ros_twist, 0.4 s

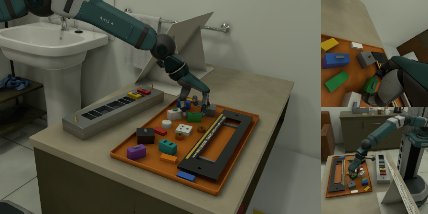R 408 -694 32, -10 -7 -99, 58 -81 0, 24, tips 15 19 124, 15 73 125, 7 44 65. Base. Camera -456 -1007 475, 81 41 -43, 47 -88 6

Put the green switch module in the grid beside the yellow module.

twist: {linear: {x: -0.001, y: -0.002, z: 0.034}, angular: {x: 0.00, y: 0.00, z: 0.00}}
gripper: {position: 0.009}
thumb: {thumb_x: 0.000, thumb_y: 0.000, thumb_z: 0.000}
index: {index_x: 0.000, index_y: 0.000, index_z: 0.000}
middle: {middle_x: 0.000, middle_y: 0.003, middle_z: -0.004}
cmd_vel: {linear: {x: 0.000, y: 0.000}, angular: {z: 0.000}}
